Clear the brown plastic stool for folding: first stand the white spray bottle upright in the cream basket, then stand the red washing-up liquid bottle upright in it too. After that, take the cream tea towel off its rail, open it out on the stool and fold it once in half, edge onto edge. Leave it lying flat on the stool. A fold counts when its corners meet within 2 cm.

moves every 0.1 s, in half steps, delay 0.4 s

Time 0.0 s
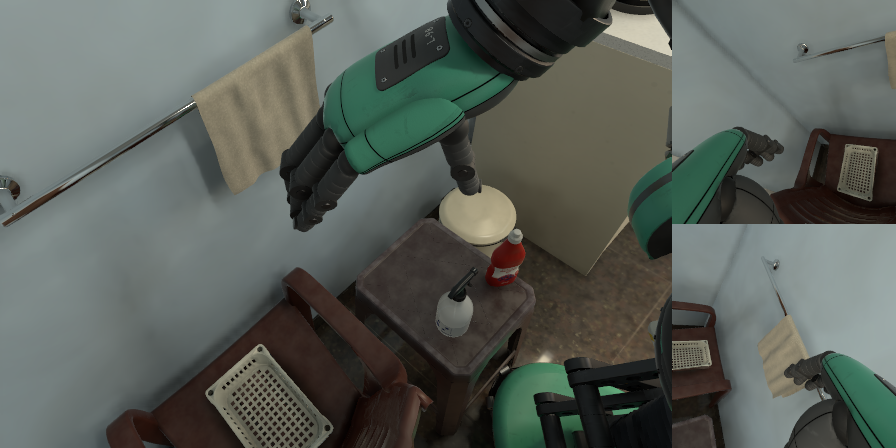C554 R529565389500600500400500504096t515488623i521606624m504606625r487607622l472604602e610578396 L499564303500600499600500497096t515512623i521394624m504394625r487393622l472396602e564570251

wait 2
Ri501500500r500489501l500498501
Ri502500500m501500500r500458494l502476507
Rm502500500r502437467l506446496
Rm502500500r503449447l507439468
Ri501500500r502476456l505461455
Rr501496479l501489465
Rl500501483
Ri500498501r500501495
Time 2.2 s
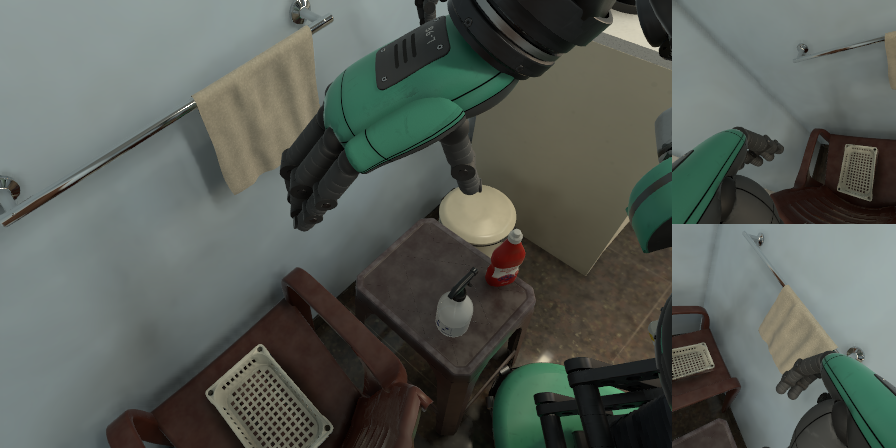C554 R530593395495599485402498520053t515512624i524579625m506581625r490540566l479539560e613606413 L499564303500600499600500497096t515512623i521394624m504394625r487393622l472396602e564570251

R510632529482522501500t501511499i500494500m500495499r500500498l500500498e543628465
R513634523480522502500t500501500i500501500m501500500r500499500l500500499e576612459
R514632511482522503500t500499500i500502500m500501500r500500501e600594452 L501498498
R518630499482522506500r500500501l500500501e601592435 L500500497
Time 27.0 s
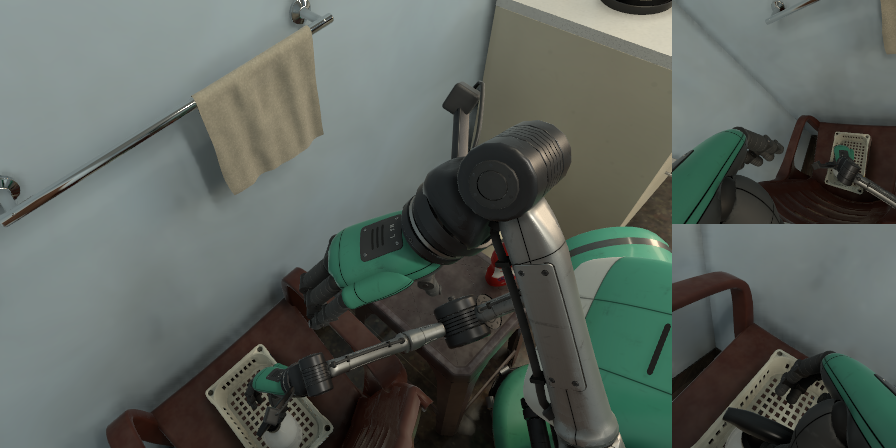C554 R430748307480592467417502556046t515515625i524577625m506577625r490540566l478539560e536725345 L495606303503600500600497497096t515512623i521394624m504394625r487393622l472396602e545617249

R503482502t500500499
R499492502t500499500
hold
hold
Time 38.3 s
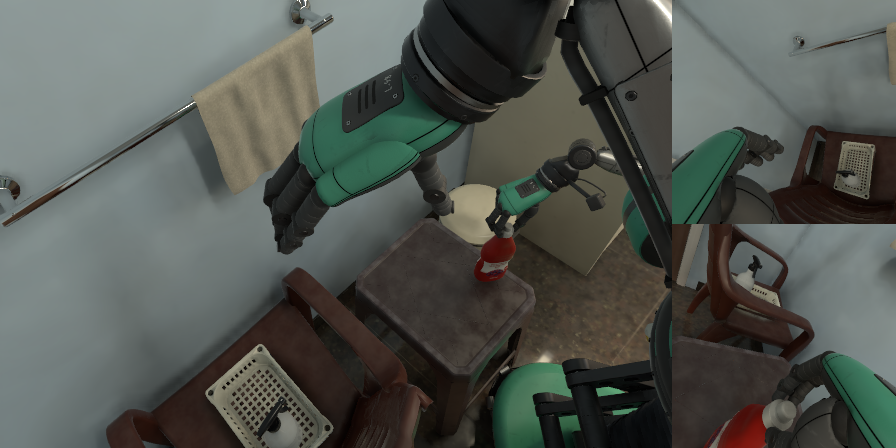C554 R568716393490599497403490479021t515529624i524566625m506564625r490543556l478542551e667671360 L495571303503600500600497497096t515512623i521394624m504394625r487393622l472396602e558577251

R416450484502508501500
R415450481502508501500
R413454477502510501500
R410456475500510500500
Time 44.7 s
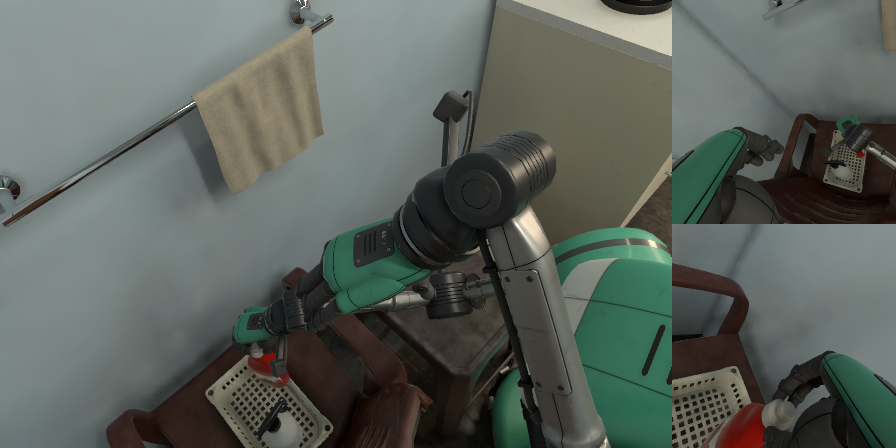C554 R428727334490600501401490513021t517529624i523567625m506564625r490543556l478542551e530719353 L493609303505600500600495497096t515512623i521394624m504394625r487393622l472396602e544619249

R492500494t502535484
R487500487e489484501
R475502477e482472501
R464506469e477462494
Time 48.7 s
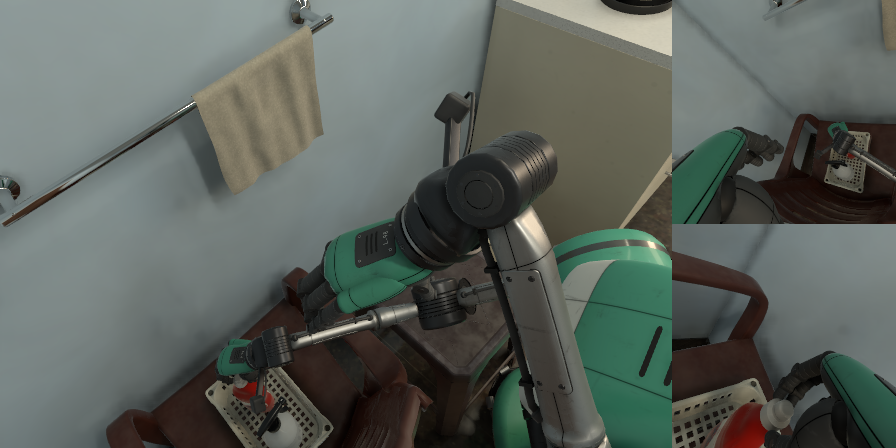C554 R415745324489599501401489513030t514525624i523571626m507569626r490543556l478541551e525711347 L494608303504600499600496497096t515512623i521394624m504394625r487393622l472396602e544619249

Rr500501503l501499503
Ri500498500r500500502
hold
Rl500501501
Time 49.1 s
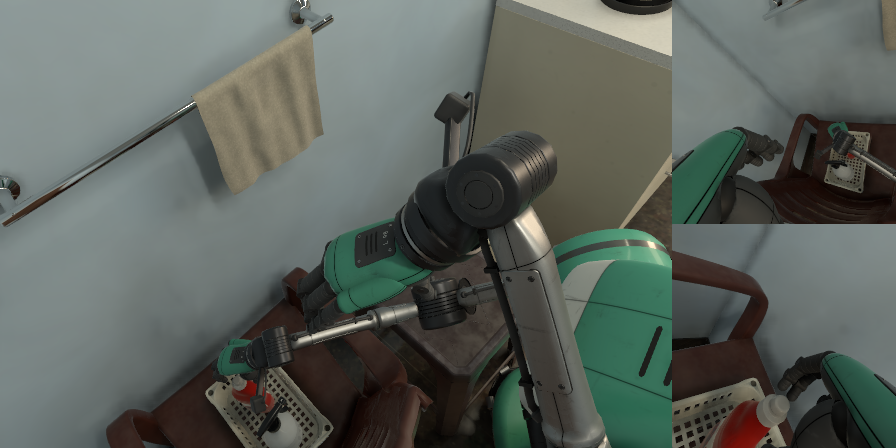C554 R415745324490599501401489513054t514513624i523584625m507581625r490540562l478539556e525711347 L494608303504600499600496497096t515512623i521394624m504394625r487393622l472396602e544619249

Rr500499501
hold
R500488500
R502476501
R502458501
R505444504
R514426511
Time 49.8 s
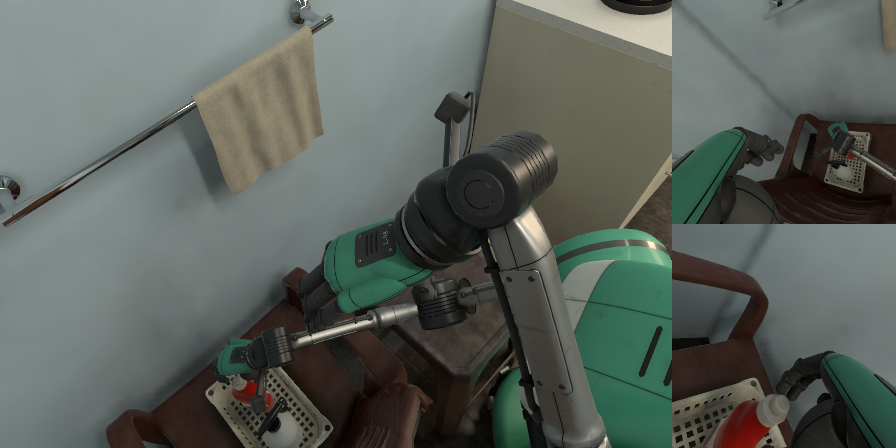C554 R415745324490599501401489513053t514513624i524580625m507581625r490540566l479539559e525711347 L494608303504600499600496497096t515512623i521394624m504394625r487393622l472396602e544619249

R528418522
R541414538e504498559
R555418549e508498570
R564420558e515502568
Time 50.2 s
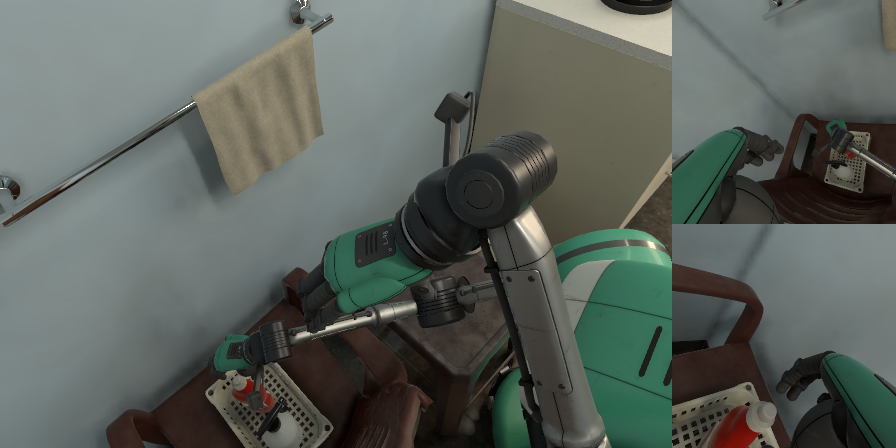C554 R415737324489599501401489513053t514513624i524580625m507581625r490540566l479539559e524709347 L494608303504600499600496497096t515512623i521394624m504394625r487393622l472396602e544619249

R569418560
R573420563
R571418565
R571420565
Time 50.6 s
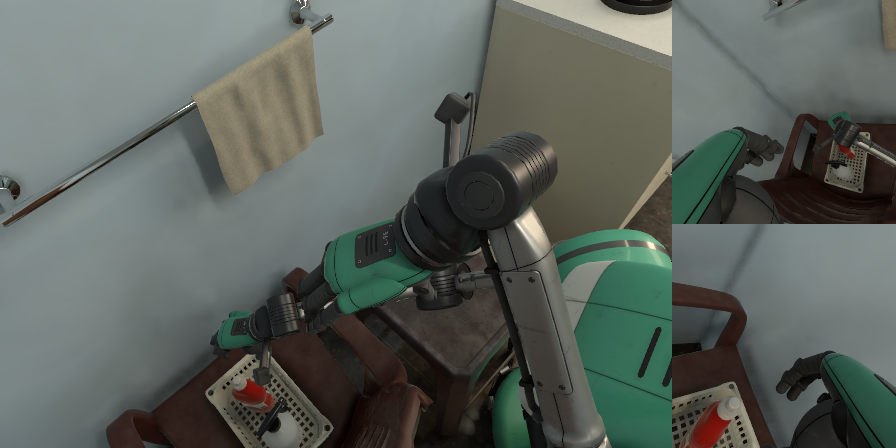C554 R425718332489599501402489513053t514513624i524580625m507581625r490540566l479539559e526709361 L494608303504600499600496497096t515512623i521394624m504394625r487393622l472396602e544619249

R570420563
R563428555
R552440547
R537458534
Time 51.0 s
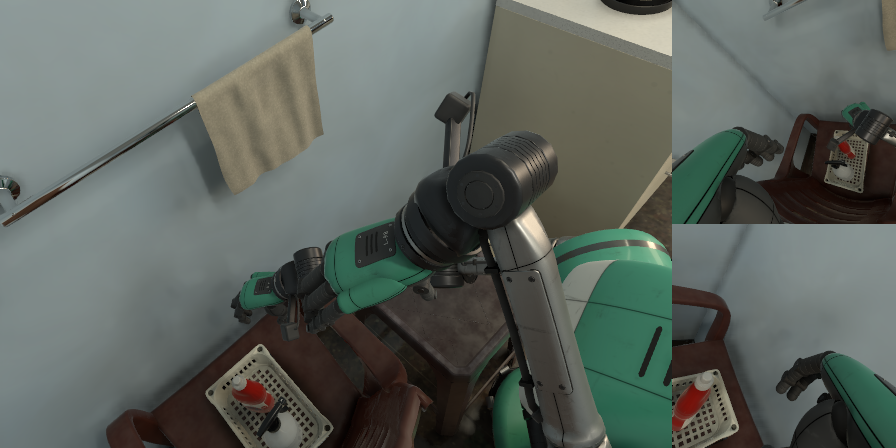C554 R440701345488599501402488513053t514513624i524580625m507581625r490540566l479539559e530709371 L494608303504600499600496497096t515512623i521394624m504394625r487393622l472396602e544619249

R523472523
R513484510
hold
hold
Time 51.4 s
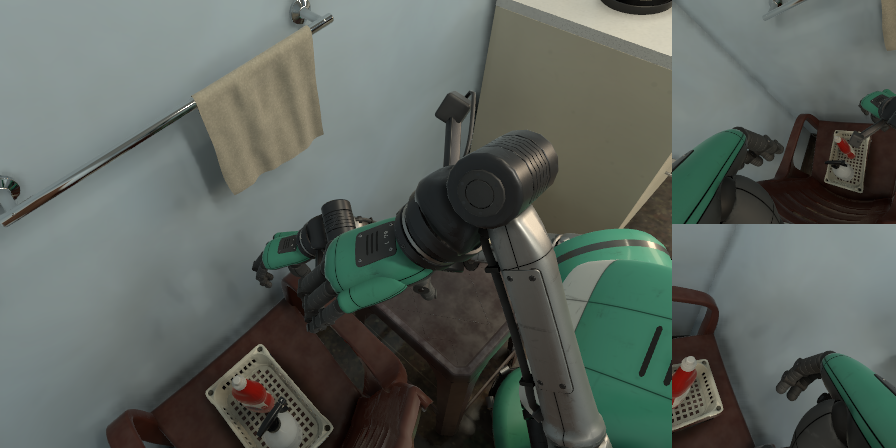C554 R452688355489599501402489513053t514513624i524580625m507581625r490540566l479539559e531706377 L494608303504600499600496497096t515512623i521394624m504394625r487393622l472396602e544619249

hold
hold
hold
R500500500
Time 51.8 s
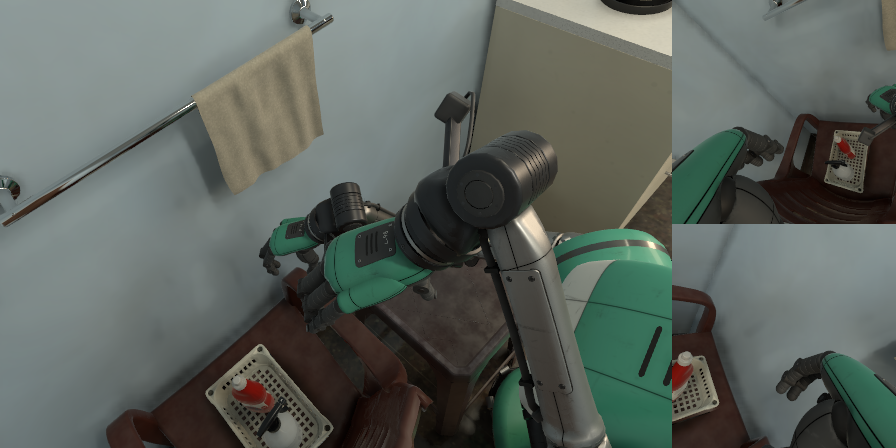C554 R454685357489599501401489513053t514513624i524580625m507581625r490540566l479539559e531705378 L494608303504600499600496497096t515512623i521394624m504394625r487393622l472396602e544619249

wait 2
Rt505503501i500504500
Rt529517499i501516499m500512502r500500505l500500502
Rt550539487i502538492m499537499r499507532l500499513
Rt549560469i502552478m498558487r494547553l492521540
Rt522568456i501541477m498556476r494592534l482562538
Rt492557460i501524481m498535479r494592502l480581511
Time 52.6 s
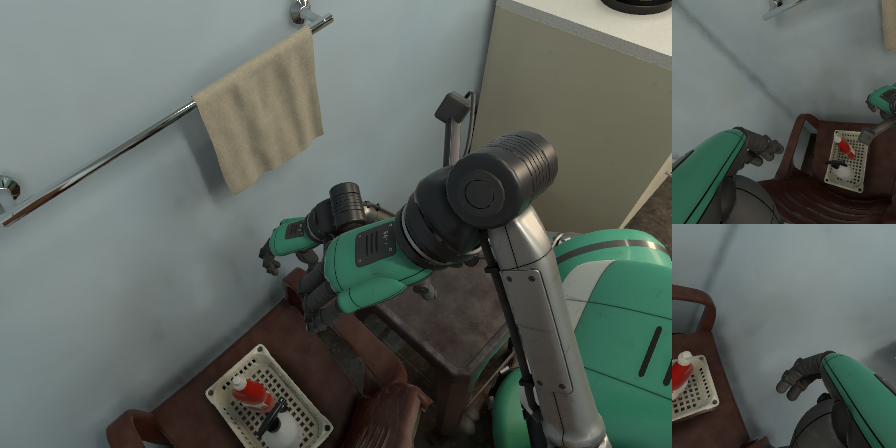C554 R454685357490599501401490513053t523517625i524585625m507583626r490540567l479539560e531705378 L494608303504600499600496497096t515512623i521394624m504394625r487393622l472396602e544619249

Rt485532477i501511490m499514489l485560489
Ri501506495m500505495r499519487l497524487
Rt493503500r500507493l501508493
R500500503502498501500t496502500i500501498r500505495l502505495
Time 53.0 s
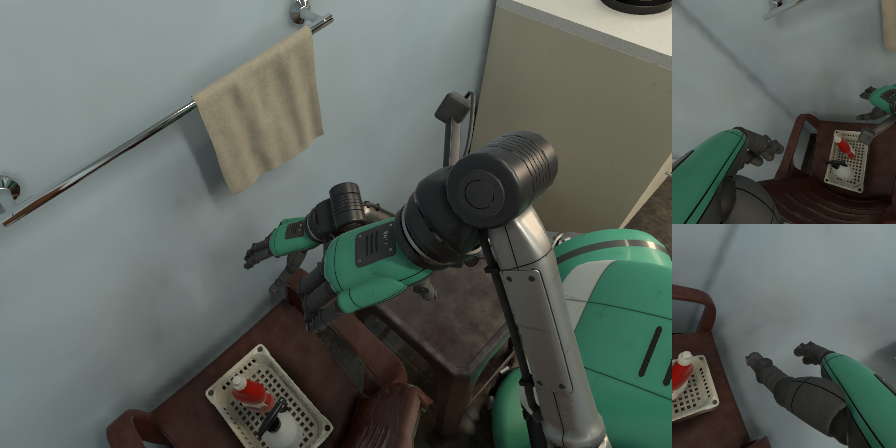C554 R454685357490599501401490513038t570591582i526638602m505648607r484621615l463594604e531705378 L494608303504600499600496497096t515512623i521394624m504394625r487393622l472396602e544619249

R499502507505494504500i500502498r500505496
R499506514509490507500r500502498
R498508524516484512500i500502498r500501499
R498510534520478516500t501500500
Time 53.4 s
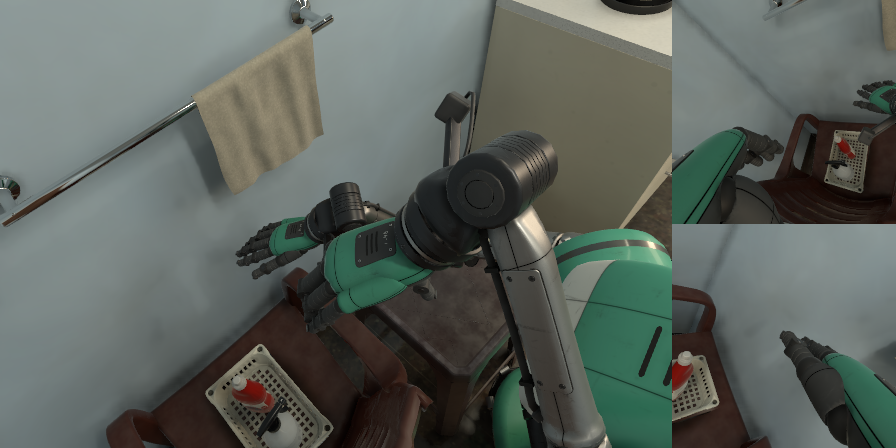C554 R454685357489599501401489513030t557603575i527643598m505653602r483642600l460621587e531705378 L494608303504600499600496497096t515512623i521394624m504394625r487393622l472396602e544619249

R496514543525474517500
R495516547527472521500i500500499
R495516547528472522500
R495518547528470522500
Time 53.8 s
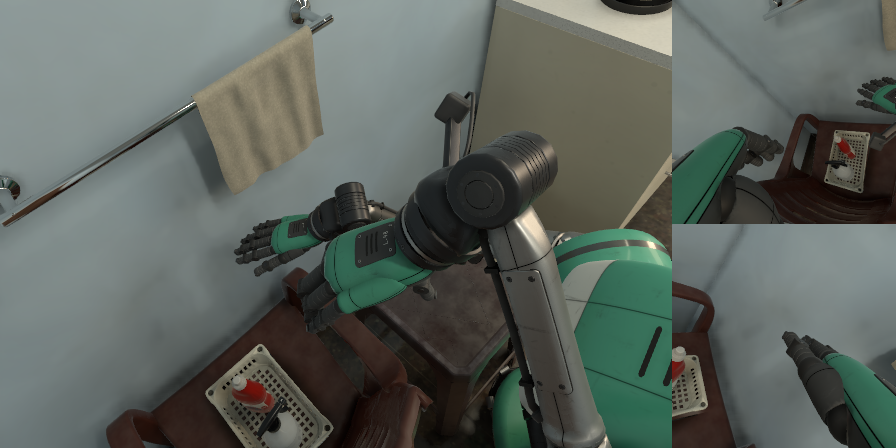C554 R453687362481598510402481500030t556604574i527645596m505653602r483645597l460623585e536708383 L494608303504600499600496497096t515512623i521394624m504394625r487393622l472396602e544619249

R496518550528470522500t499500500i500501498
R496518550528470522500i500501498
R496516550528472522500i500502497
R494518552528472522500i500502497
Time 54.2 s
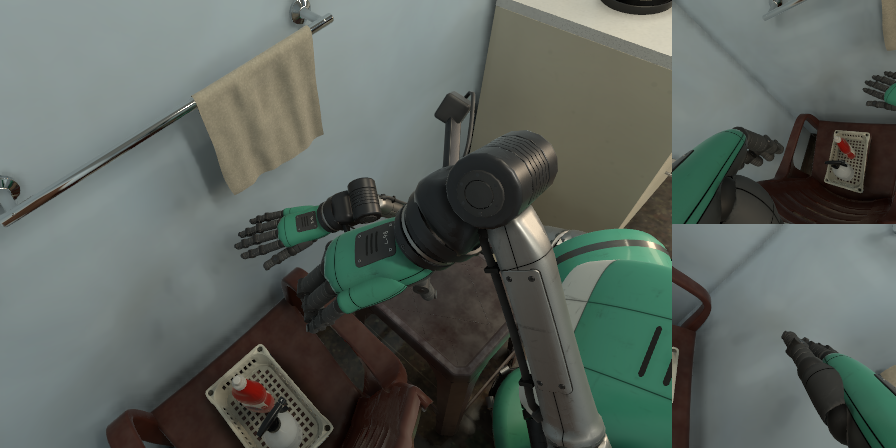C554 R452690372466591522407470479030t557604574i527643598m505653602r483645597l460623585e544712389 L494608303504600499600496497096t515512623i521394624m504394625r487393622l472396602e544619249

R494518552528470522500
R494520552528470522500
R494520552528470522500
R492518552528470522500
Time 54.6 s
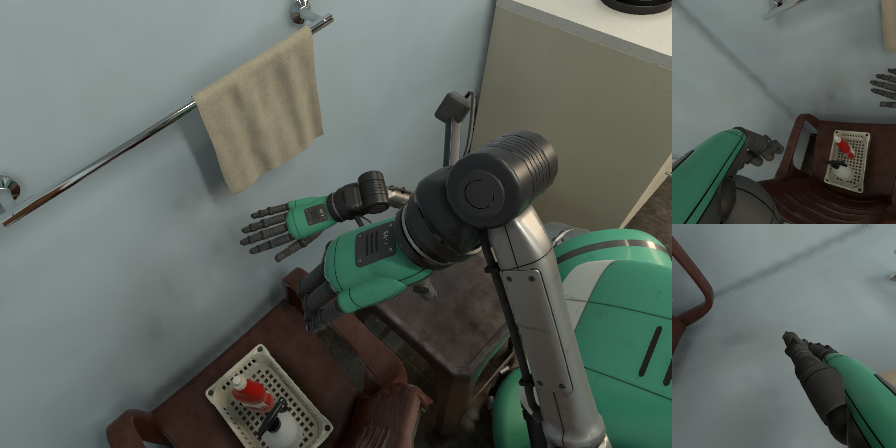C554 R450693382447579531419464453029t556604574i526641600m505653602r483645597l460623585e556715397 L494608303504600499600496497096t515512623i521394624m504394625r487393622l472396602e544619249

R487512551528472522500
R479502549528474525500
R467494548530474526500
R455486546529476528500
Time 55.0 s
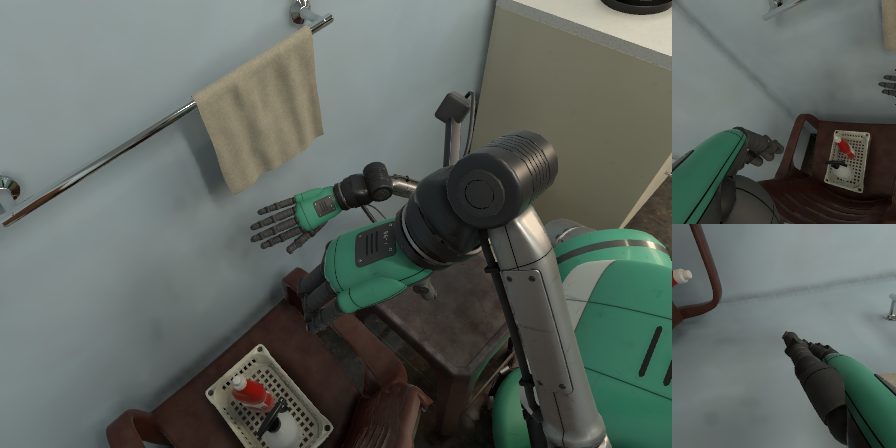C554 R449697393429562532438465430029t556604574i526641600m505653602r483645597l461623585e567716402 L494608303504600499600496497096t515512623i521394624m504394625r487393622l472396602e544619249

R447480544528478530500
R442474544529478531500
R442470541529478531500
R444472538528480530500
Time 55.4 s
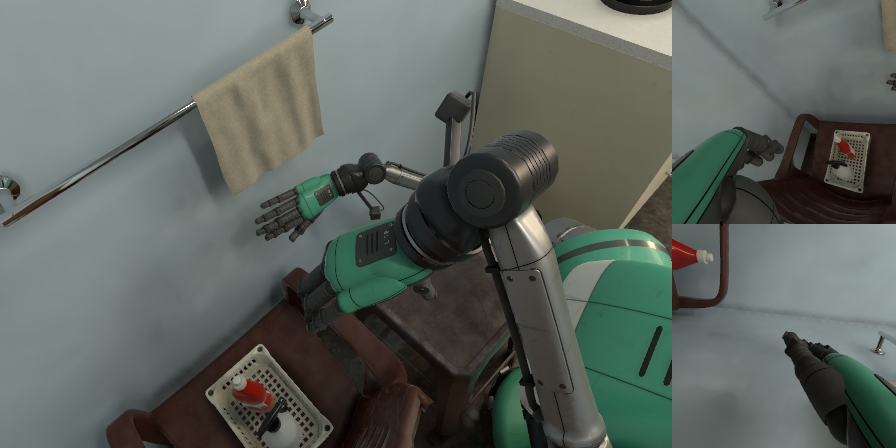C554 R442696405412540527461474412029t556604574i526641600m505653602r483645597l460623585e567715402 L494608303504600499600496497096t515512623i521394624m504394625r487393622l472396602e544619249

R451476535523482526500
R463482527519488521500
R475486518513492513500
R486492512508496506500
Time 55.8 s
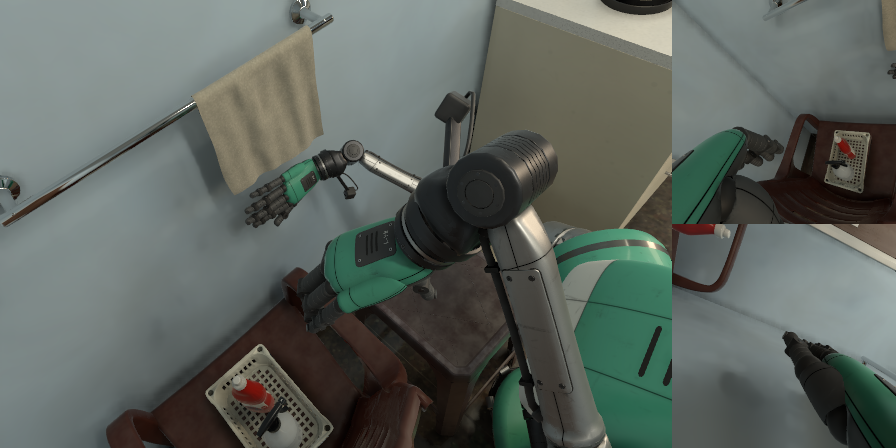C554 R429689413403516518480486403029t556604574i526641600m505653602r483645597l460623585e551710396 L494608303504600499600496497096t515512623i521394624m504394625r487393622l472396602e544619249

hold
hold
R500500500
hold
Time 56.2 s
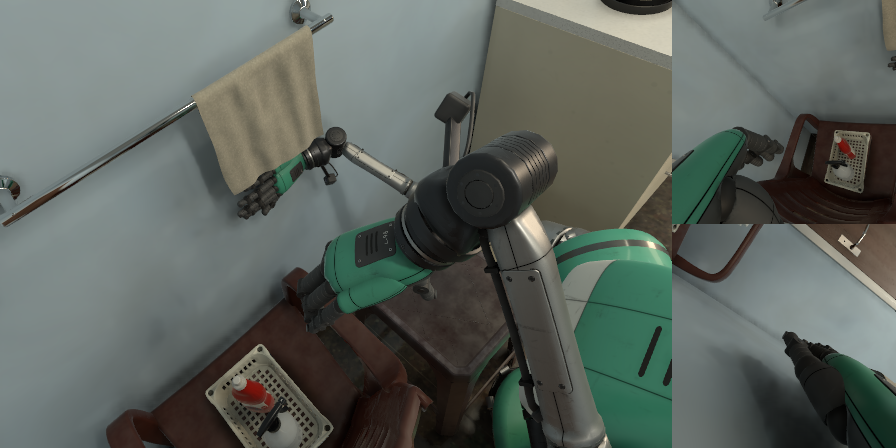C554 R424686417401504511489494401029t556604574i526641600m505653602r483645597l460623585e541701393 L494608303504600499600496497096t515512623i521394624m504394625r487393622l472396602e544619249

R500494500
R503484500
R503472500
R501460498
R504458495502500501500
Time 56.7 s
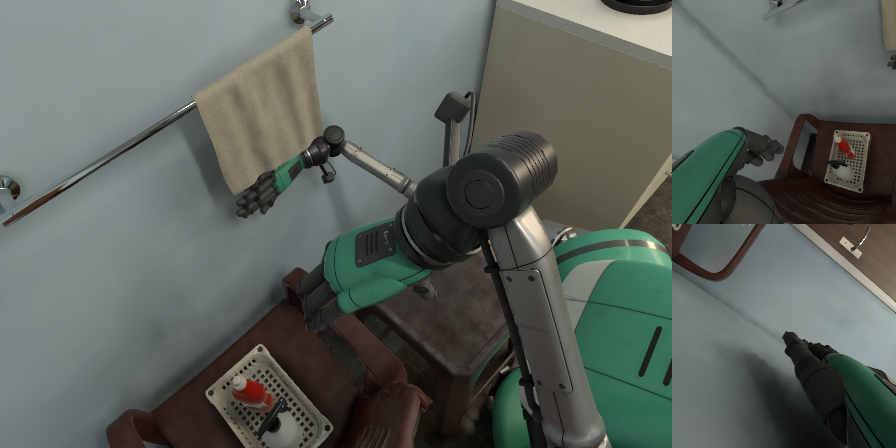C554 R423686417401504511489495401029t556604574i526641600m505653602r483645597l460623585e541701393 L494608303504600499600496497096t515512623i521394624m504394625r487393622l472396602e544619249

R513466487
R522478479500500503500
R528488471502500504500
R529490470
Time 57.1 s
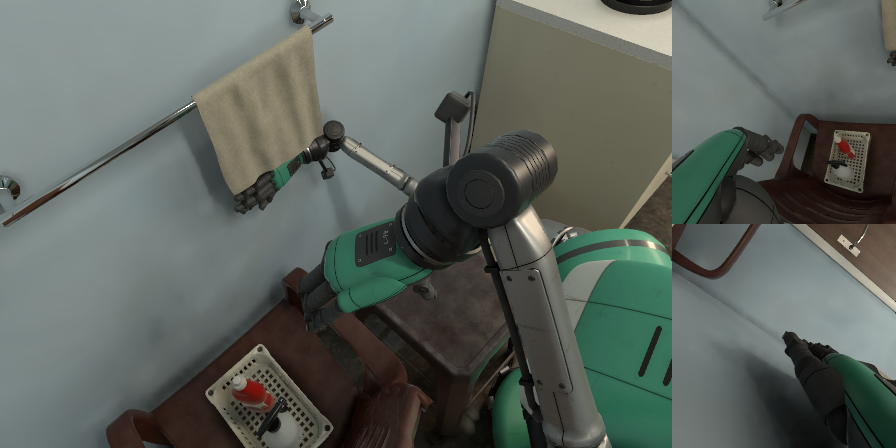C554 R423680417401504511489495401029t556604574i526641600m505653602r483645597l460623585e540698394 L494608303504600499600496497096t515512623i521394624m504394625r487393622l472396602e544619249

R527484473503498502500
R519472482503498502500
R510458490503500502500
R502454497502500504500
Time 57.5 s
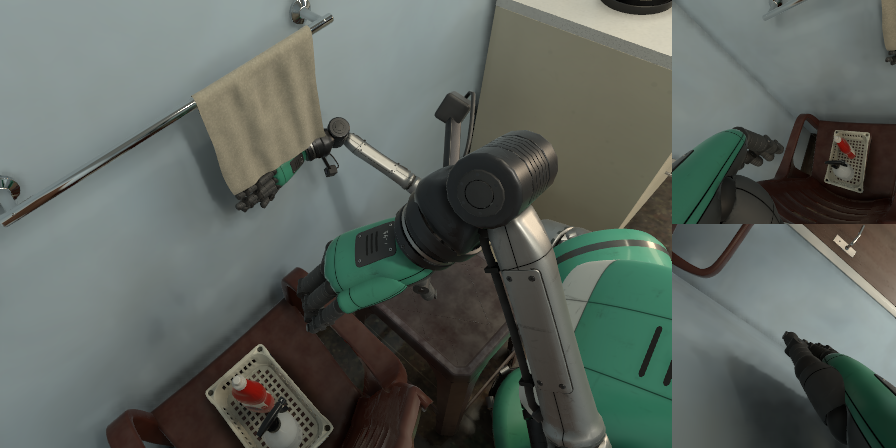C554 R427676413401502512488496401029t556604574i526641600m505653602r483645597l460623585e544703395 L494608303504600499600496497096t515512623i521394624m504394625r487393622l472396602e544619249

R500462500
R500476500
hold
hold
